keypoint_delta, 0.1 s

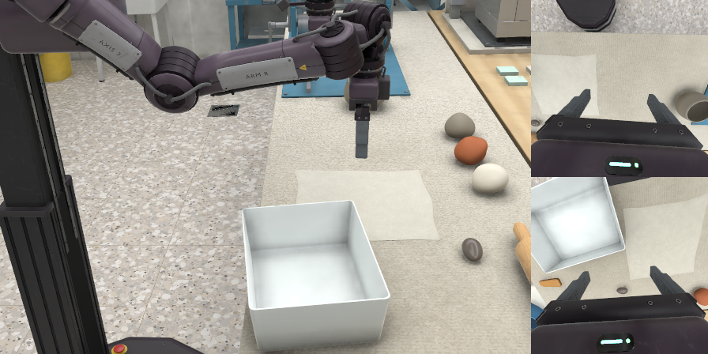R 153 475 1015, 0 100 0, 14 0 99, 110. L 111 475 1450, 0 100 0, 14 0 99, 104. Camera 721, -2 48 88, 100 5 0

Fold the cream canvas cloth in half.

R499505506490501514514499488 L504505486514499495489501509
